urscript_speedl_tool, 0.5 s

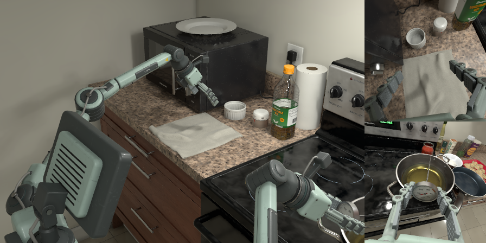R 341 605 720, 79 57 22, 27 0 -96, 57. L 77 678 1489, 47 83 31, 55 0 -84, 116. Camera 804, -1 46 89, 100 2 0

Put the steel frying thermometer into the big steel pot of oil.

speedl(in_tool([-0.025, 0.005, 0.018, -0.01, -0.11, -0.01]), a=5) # right
rq_move(150) # right
speedl(in_tool([0.000, 0.000, 0.000, 0.00, 0.00, 0.00]), a=5) # left
rq_move(0) # left
